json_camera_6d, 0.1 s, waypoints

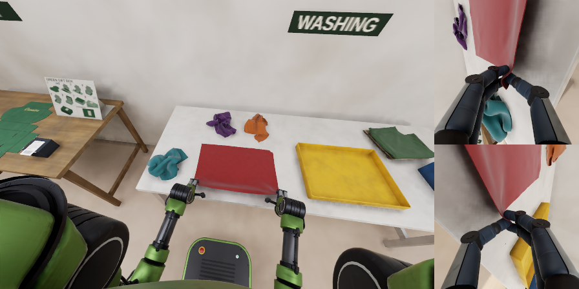R 343 274 822, 26 -21 94, 21 -94 -27, 0, tips 0 -2 141, 12 4 145, -12 5 144. L -125 222 860, 15 -23 96, -12 96 25, 0, tips 0 3 145, 12 -4 147, -12 -3 147. Base. Head 8 52. Camera 862, 0 -62 -79
{"right": {"position": [0.343, 0.274, 0.822], "rotation": [-0.942, -0.266, 0.204, 0.208, -0.941, -0.267], "gripper": 0.000, "thumb": [0.000, -0.002, 0.141], "index": [0.012, 0.004, 0.145], "middle": [-0.012, 0.005, 0.144]}, "left": {"position": [-0.125, 0.222, 0.860], "rotation": [0.982, 0.149, -0.115, -0.117, 0.961, 0.252], "gripper": 0.000, "thumb": [0.000, 0.003, 0.145], "index": [0.012, -0.004, 0.147], "middle": [-0.012, -0.003, 0.147]}, "base": [0.000, 0.000, 0.000], "head": [0.140, 0.907]}

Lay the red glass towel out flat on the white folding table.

{"right": {"position": [0.342, 0.282, 0.822], "rotation": [-0.942, -0.266, 0.204, 0.208, -0.941, -0.266], "gripper": 0.000, "thumb": [0.000, 0.016, 0.128], "index": [0.012, -0.014, 0.134], "middle": [-0.012, -0.014, 0.134]}, "left": {"position": [-0.126, 0.230, 0.862], "rotation": [0.982, 0.150, -0.115, -0.117, 0.961, 0.251], "gripper": 0.000, "thumb": [0.000, -0.027, 0.123], "index": [0.012, 0.022, 0.131], "middle": [-0.012, 0.023, 0.131]}, "base": [-0.001, 0.000, -0.001], "head": [0.145, 0.906]}
